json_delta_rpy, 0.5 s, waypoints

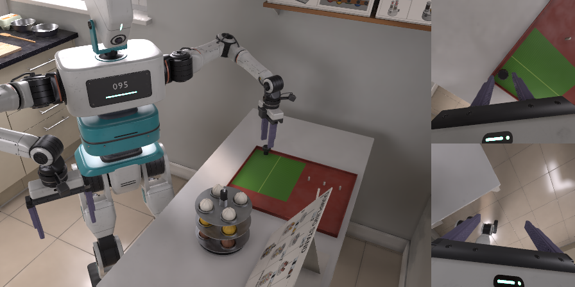R 408 -251 938, 0 0 -100, 1 -100 0, 128. L 175 569 853, 0 0 -100, 100 -10 0, 51. Base. Camera 1292 -236 1758, -74 37 -56, 44 90 2

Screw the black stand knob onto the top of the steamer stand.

{"right": {"position": {"x": 0.0, "y": 0.0, "z": 0.2}}, "left": {"position": {"x": 1.5, "y": 0.7, "z": -37.5}, "rotation": {"roll": 0.2, "pitch": -0.1, "yaw": 0.0}}, "base": {"forward": -0.3, "left": 0.0, "turn_left": 0.0}}
